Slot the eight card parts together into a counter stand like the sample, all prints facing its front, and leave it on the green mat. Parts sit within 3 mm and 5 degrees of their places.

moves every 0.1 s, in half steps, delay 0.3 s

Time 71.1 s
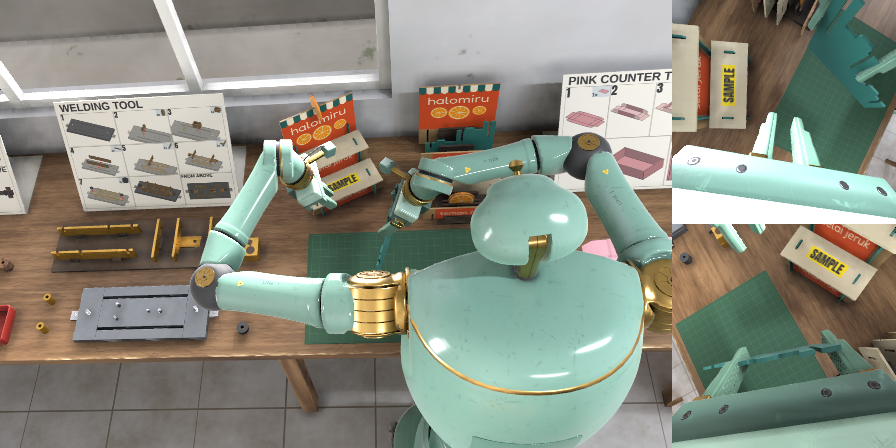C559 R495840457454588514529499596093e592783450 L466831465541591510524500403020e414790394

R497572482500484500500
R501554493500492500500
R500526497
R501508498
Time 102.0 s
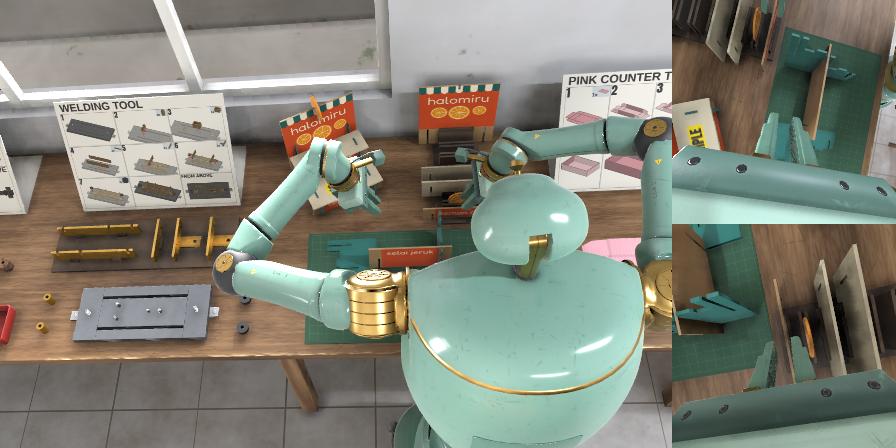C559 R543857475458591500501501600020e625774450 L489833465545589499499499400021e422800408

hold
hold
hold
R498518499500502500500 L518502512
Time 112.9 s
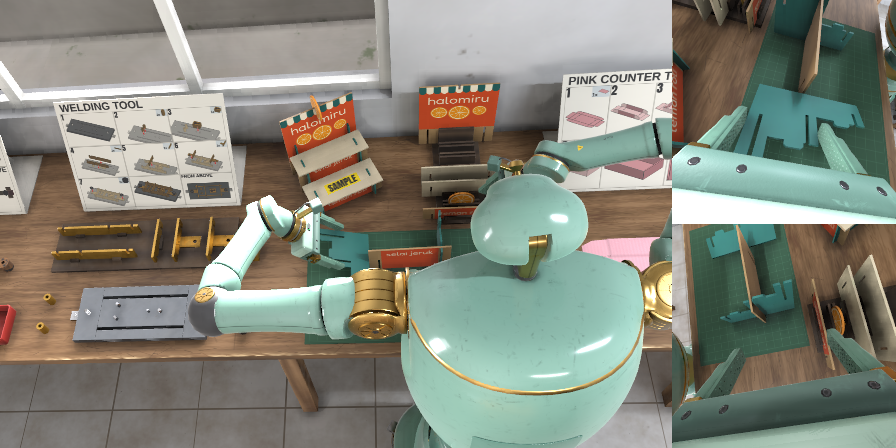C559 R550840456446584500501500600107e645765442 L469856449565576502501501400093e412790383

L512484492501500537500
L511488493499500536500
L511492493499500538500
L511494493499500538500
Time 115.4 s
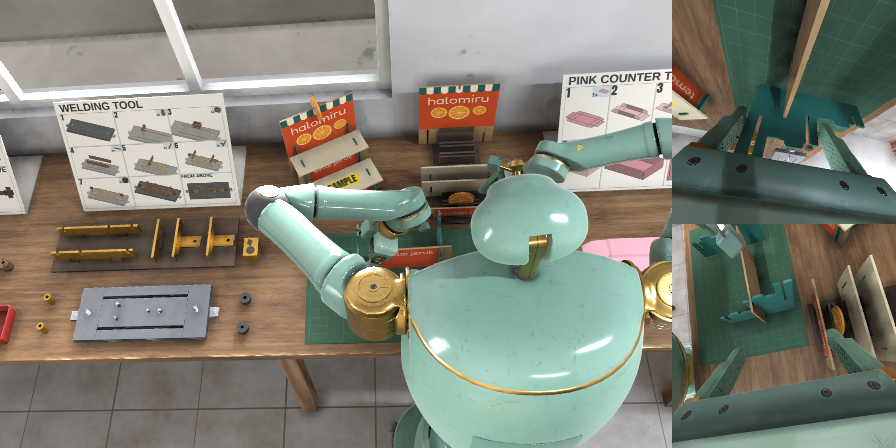C559 R550840456446584500501500600107e645764442 L480853442449586500500500400093e438788434

L514510496501502506500e527498520
L513508497e524500515
L508508499499500502500e515498510
L506506499e511498506
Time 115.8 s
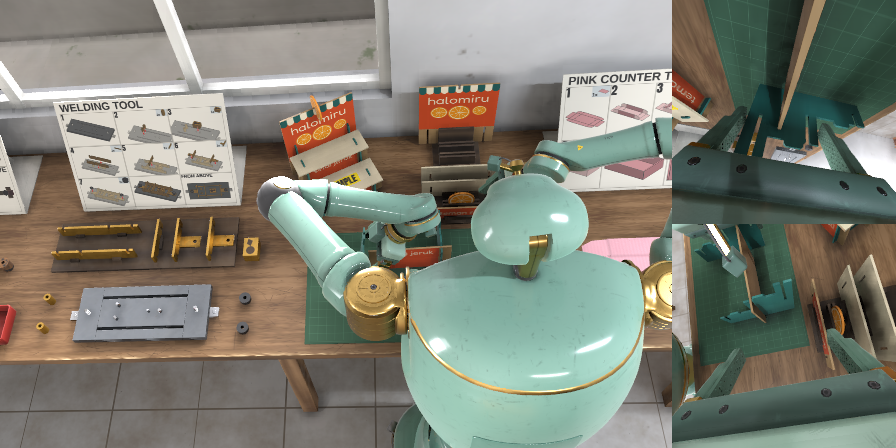C559 R550840456446584500501500600107e644764442 L483856441444583502498501400093e445788439

hold
L501500498500500500514
hold
hold
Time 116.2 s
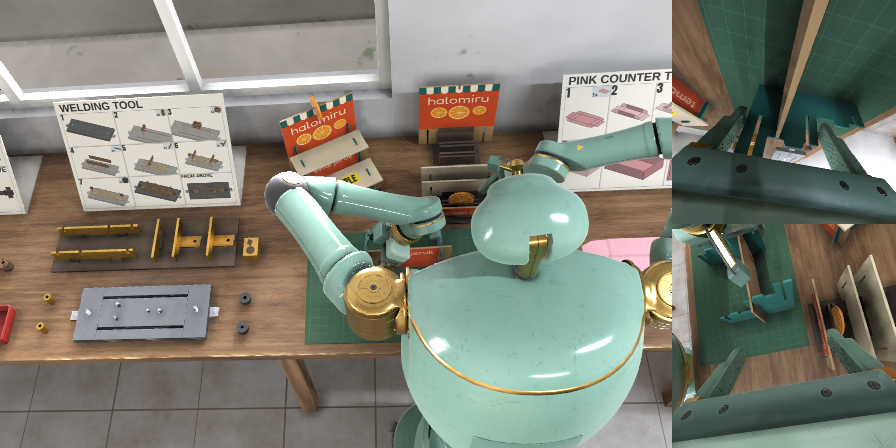C559 R550840456446584500501500600107e644764442 L484857441444583501498501400093e447788441

hold
hold
L498500499
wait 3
L500496500501500493500
L500492500501500486500e472490484
L497492497501500477500e455486470
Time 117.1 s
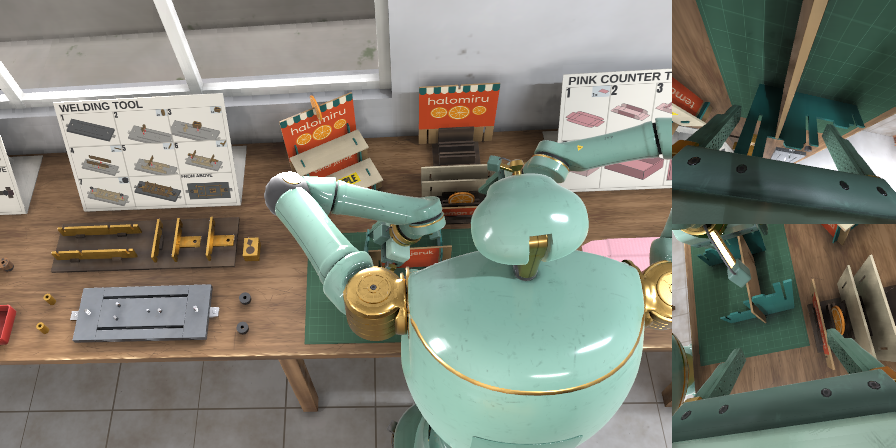C559 R550840456446584500501500600107e644764442 L484857441444583501498501400107e447788441

L498492499499500470500
L498492499500500466500
L497494497500500466500
L497496500500500466500
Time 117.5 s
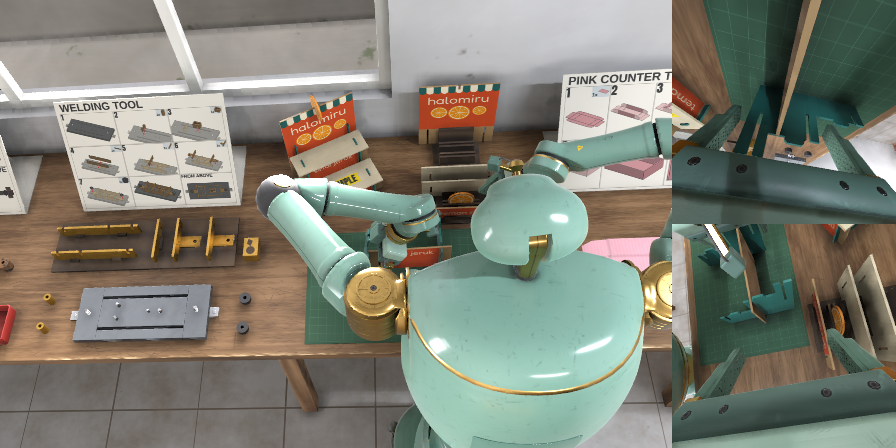C559 R550840456446584500501500600107e645764442 L484856441452588502498501400107e441786437

R498500499 L498496499500500466500
R487504494499500504500 L498494499498500465500
R470510489501500508500 L497492497498500465500
R450516485501500514500 L496494499500500466500
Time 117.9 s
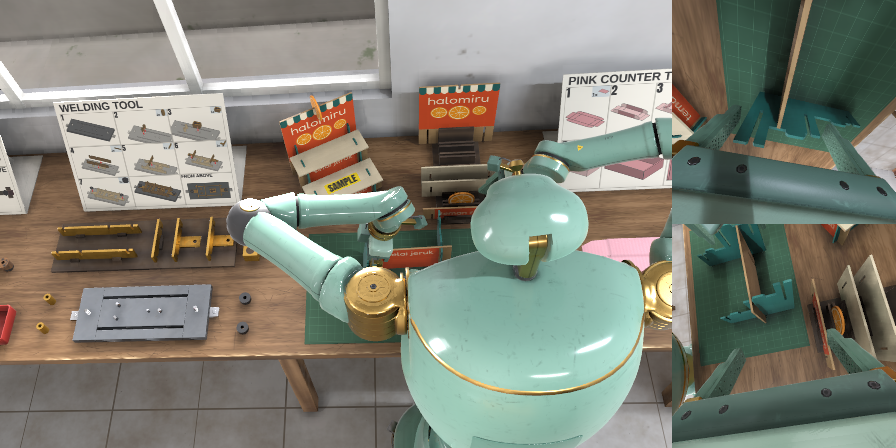C559 R550840456446584500501500600107e645764442 L484855441476597501499501400107e428787424

R436522481500498518500 L494494498500500466500
R435532485502498517500 L491494498501500464500
R441540490501500511500 L490494500499500463500
R455538494 L488494498498500465500
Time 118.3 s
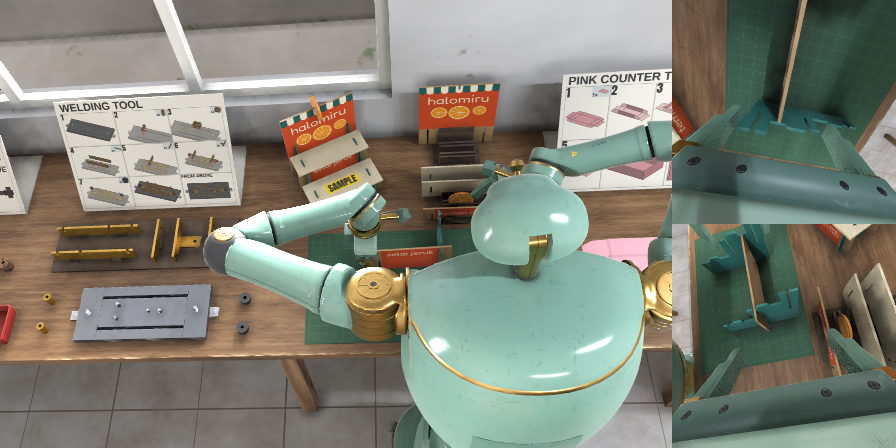C559 R544842454441581500501500600107e641768444 L484854441502600501499501400107e418786408

R472528500 L488494498500500466500
R487514500 L490494497500500466500
L491494498498500467500
L493494499499500473500
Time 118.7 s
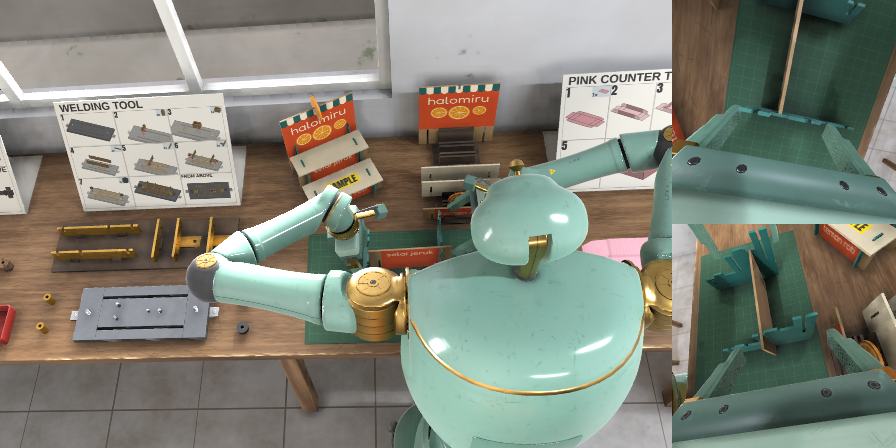C559 R532850452435576500500500600107e633778448 L482852441528596500499501400107e413783394

R500500500 L493496499500500482500
L496496499500500490500
hold
hold
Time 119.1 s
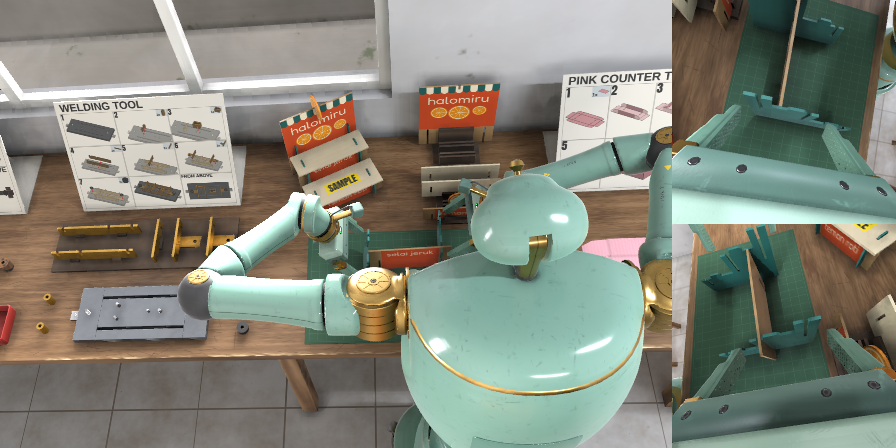C559 R530852452435576500500500600107e631780449 L480851441550587500499501400107e411781385

hold
L511510499
L521520499498500499500
L523524501
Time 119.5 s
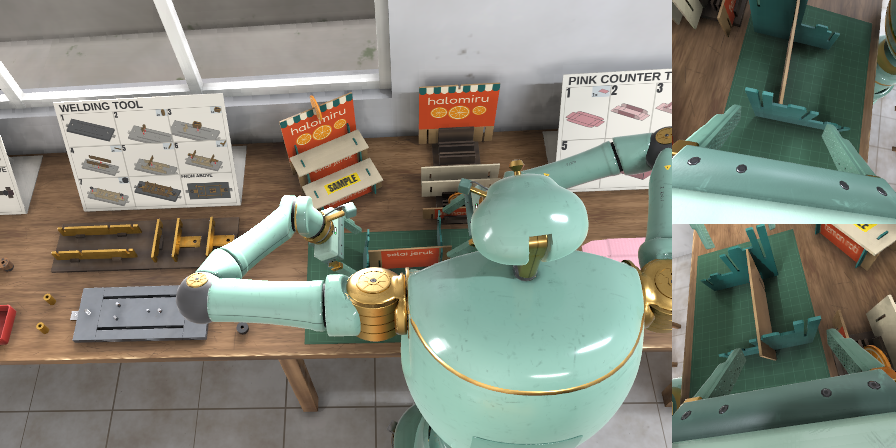C559 R530852452435576500501500600107e631780449 L479851441554584501499501400107e411780383

R500500500 L520522501497500500500
R493510499 L516518500
R483520499 L513514497
R480522499 L506508499
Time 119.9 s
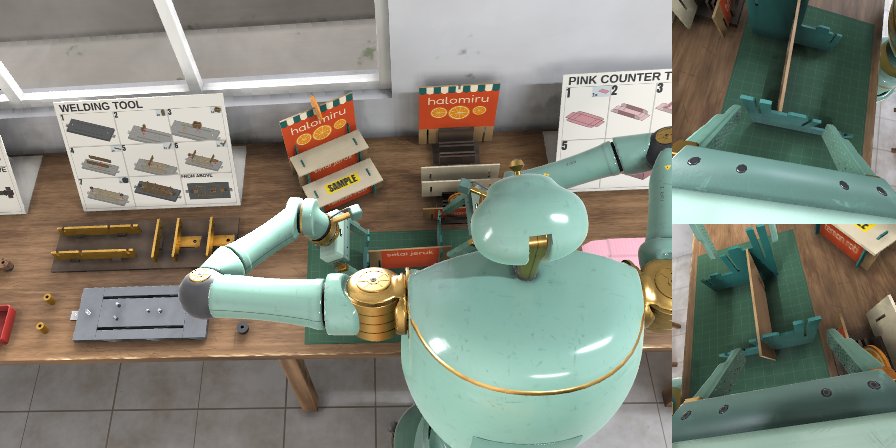C559 R530852452435576500501500600107e631780449 L483854441554584500499500400107e412782387

R481522498 L503502500500500500478
R484518500
R489514501
R494506501
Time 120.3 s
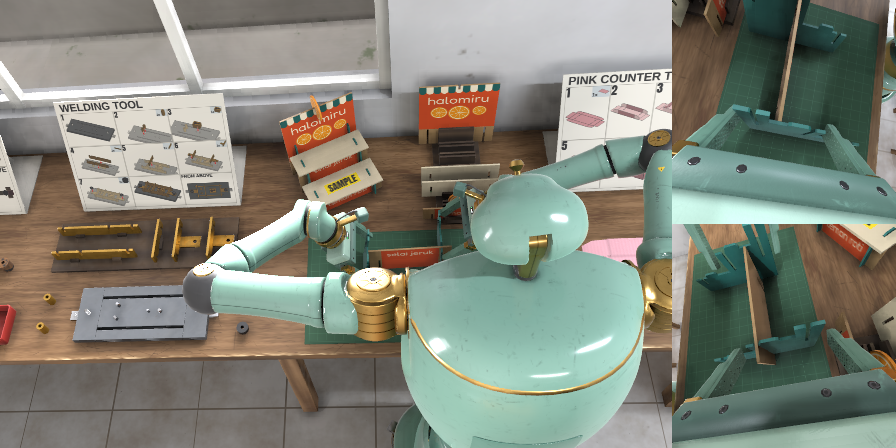C559 R527856451435576500500500600107e628783449 L485857441554584499499499400107e412784390

R498502499502500501478 L498500499501500498500
L494498501501500493500
L487496503500500487500
L482494509500500482500
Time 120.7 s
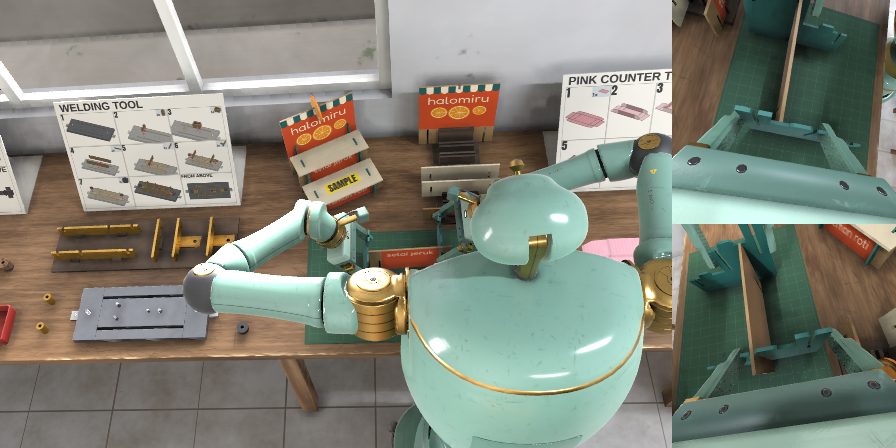C559 R524859452435576500500500600107e625786450 L485857441554584499499499400093e412784389

R501496498 L483494514500500482500
R501490498e499488502 L490496525500500487500
R501482498e497480503 L499498536
R501472498 L502498538
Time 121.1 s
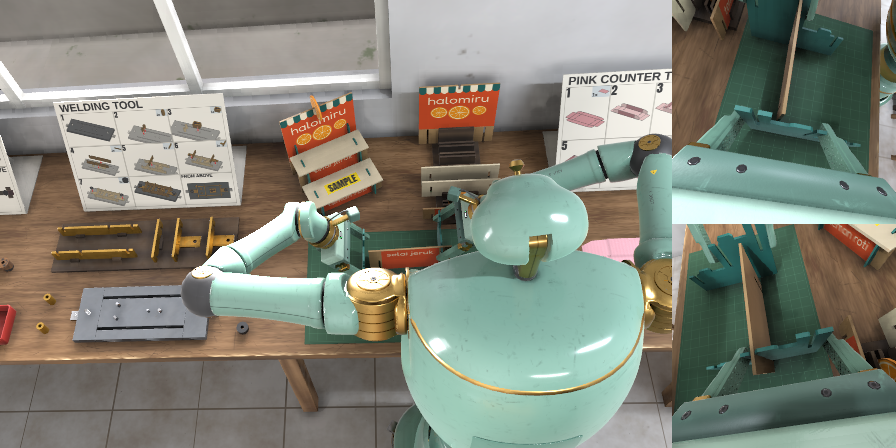C559 R525859452434575500500500600093e626786450 L482857442563578499499499400093e412783387

R500464500 L503500534
R500454497 L502500520
R498448496500502500500
R500446497
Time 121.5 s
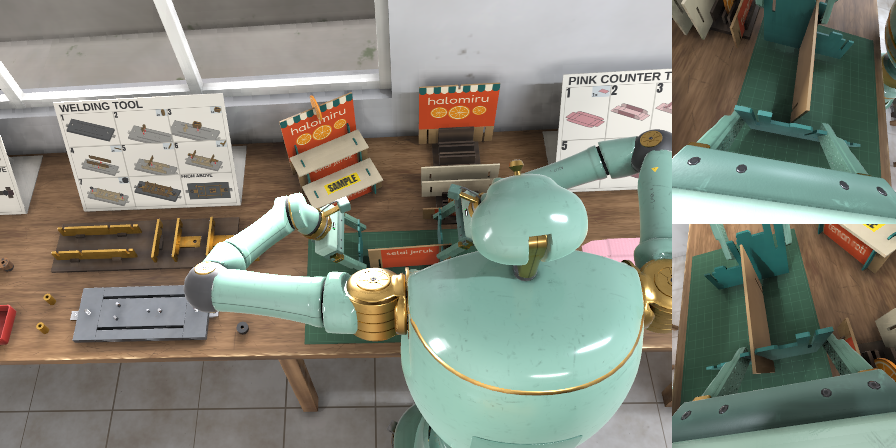C559 R525855452434576501501500600093e626781450 L482856450566575499499499400093e413786393

R500446497
R501446498
R501446498 L503498500
R500452497e504466495 L511498499
